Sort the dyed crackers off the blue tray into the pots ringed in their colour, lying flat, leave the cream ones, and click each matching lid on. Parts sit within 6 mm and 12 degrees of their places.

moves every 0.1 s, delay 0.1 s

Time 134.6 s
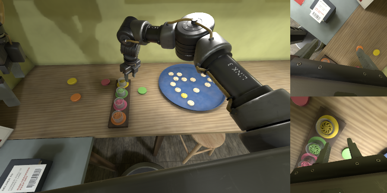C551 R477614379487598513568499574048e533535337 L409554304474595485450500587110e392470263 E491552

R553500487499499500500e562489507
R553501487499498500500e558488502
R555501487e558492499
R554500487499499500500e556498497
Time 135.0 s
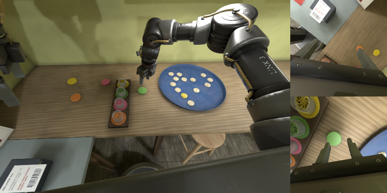C551 R499614374487598512566499575048e559531341 L409555304475596485450500587110e392470263 E491552

R553500487
R553501487499499499500
R553501488
R552501488499498500500
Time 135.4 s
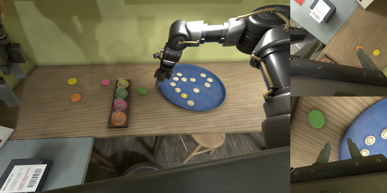C551 R522615369487598512566499576048e582531339 L409555304475596485450500587110e392470264 E491552

R552502488
R553505488500499500500
R552510488500499500500e546505477
R546515489
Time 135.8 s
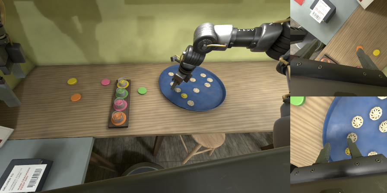C551 R544617364486598512564500577048e604532331 L409555304475596485450500587110e392470264 E491552

R535521491500499500500
R523523494500499499500
R512520497
R505513499
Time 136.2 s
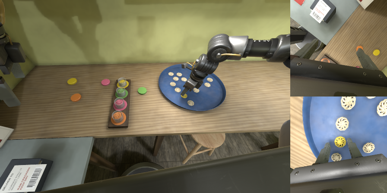C551 R557625361486598512563500578048e616537324 L409555304474595485450500587110e392470263 E491552

hold
hold
hold
R499505500
R499510500
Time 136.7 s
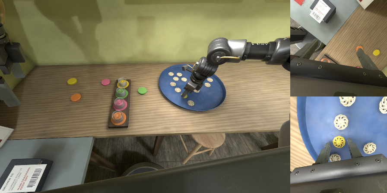C551 R558627360487598511563499578048e617539324 L409555304474596485450500587110e392470263 E491552

R500511500
R500509500
R500505500
hold
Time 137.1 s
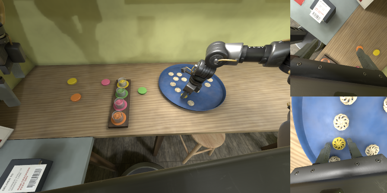C551 R558631360487598511563499578048e617541324 L409555304474595485450500587110e392470263 E491552

hold
hold
R500500500500500500489
hold
hold
